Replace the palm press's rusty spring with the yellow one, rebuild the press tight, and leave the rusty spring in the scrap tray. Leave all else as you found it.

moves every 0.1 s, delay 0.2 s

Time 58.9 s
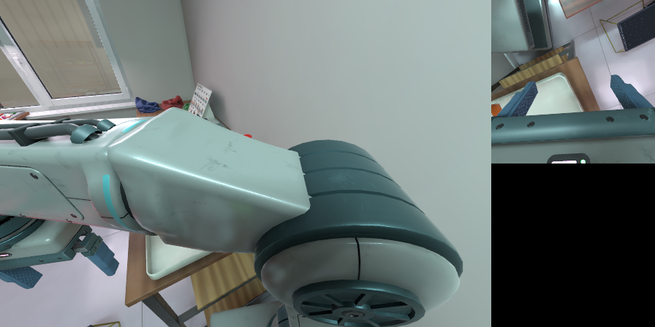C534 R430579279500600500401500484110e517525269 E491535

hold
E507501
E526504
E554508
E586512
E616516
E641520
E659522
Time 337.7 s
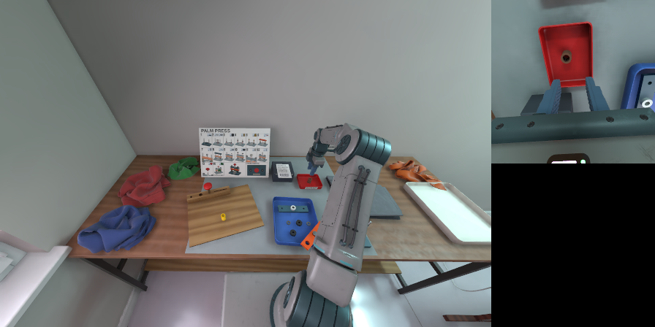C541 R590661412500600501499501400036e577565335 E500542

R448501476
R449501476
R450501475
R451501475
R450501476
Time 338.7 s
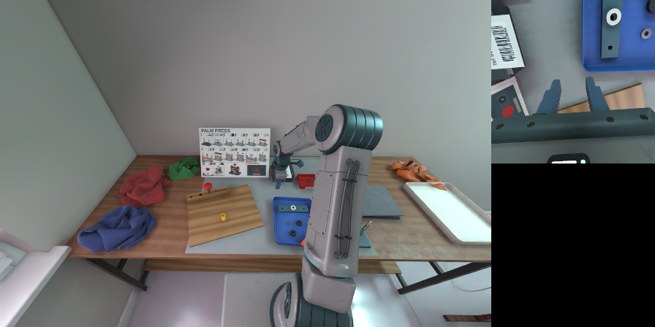C541 R539662387500600500499500400036e553544324 E500542

R448499475
R448499474
R449500473
R450499474
R450500475
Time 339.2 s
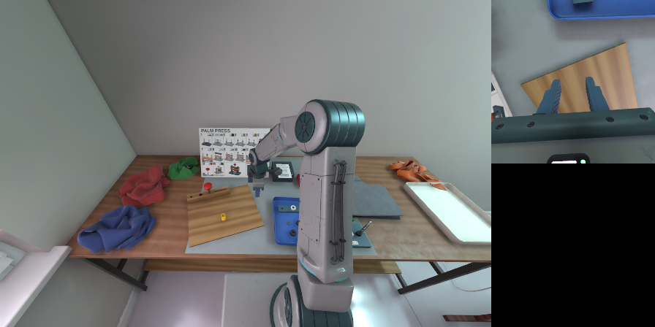C541 R513661374500600500499500400036e541539320 E500542

R450500475
R449501475
R450502475
R453505476
R466518483
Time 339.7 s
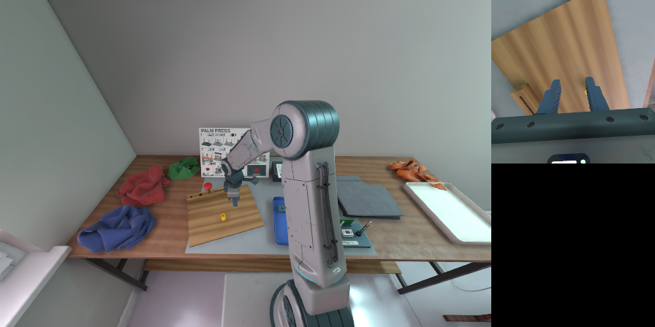C541 R488661361500600500499500400036e528538316 E500542

R480530490
R492533497
R497525500
R499513501
R500505500
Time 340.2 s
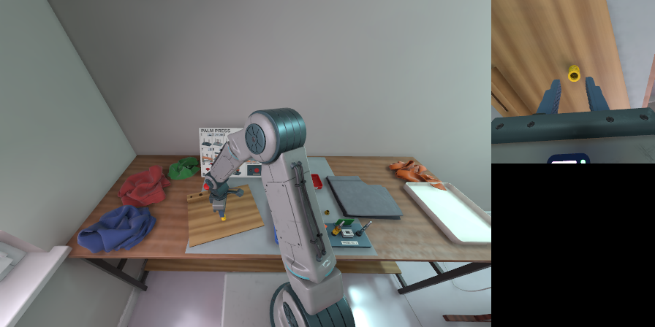C541 R475673355500600500499500400036e516543319 E500542

hold
hold
R501502500500500500496
R501505500
R500508499
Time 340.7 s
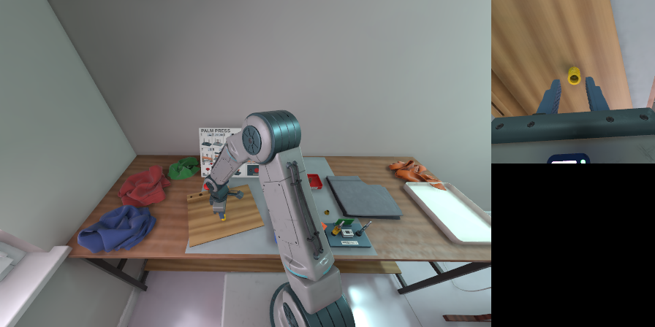C541 R475675355500600500499500400036e515545321 E500542

R500510499
R500511499
R501511499
R501508499
R501505499
